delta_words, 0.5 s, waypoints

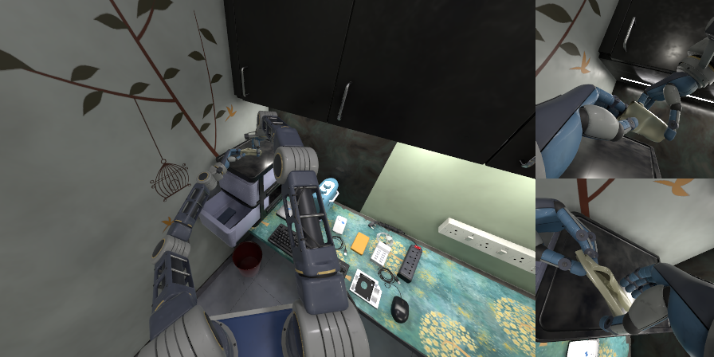R -58 487 773, -5 99 -11, -33 9 94, 52, tips 13 8 104, 18 73 105, 3 73 105, -10 72 103. L -121 485 748, 96 3 27, 22 52 -82, 0, tips 14 -38 102, 17 -50 106, 3 -47 104, -11 -43 102. Camera 999, 0 65 76, 100 0 0

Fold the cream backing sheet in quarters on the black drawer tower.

R right 4 down 9 near 4 tipnear 6 cw 1 tipleft 2 close 14t500507500i500494500m500495500r500495500 L right 3 near 5 tipaway 2 tipleft 1t501487494i500513495m500503499r500500500
